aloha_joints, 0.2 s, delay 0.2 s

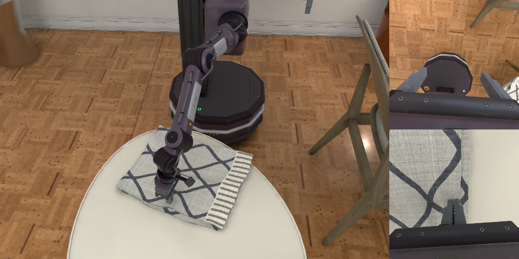R joints 56 117 -131 48 -27 50 -115, -120 -815 390, -2 -7 -100, -27 -96 8, 1. L joints 169 -2 -124 90 -49 79 -173, 372 -49 765, 0 0 -100, 0 -100 0, 110. Torso joints 215. Camera 87 -1522 1489, -10 69 -71, 99 11 -3
[2.941, -0.027, -2.161, 1.569, -0.852, 1.371, -3.011, 1.00, 0.972, 2.042, -2.279, 0.835, -0.476, 0.867, -2.014, 0.01, 0.215]

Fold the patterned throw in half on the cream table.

[2.940, -0.026, -2.161, 1.571, -0.852, 1.369, -3.010, 1.00, 0.816, 2.314, -2.024, 1.272, -0.627, 0.668, -2.089, 0.23, 0.216]
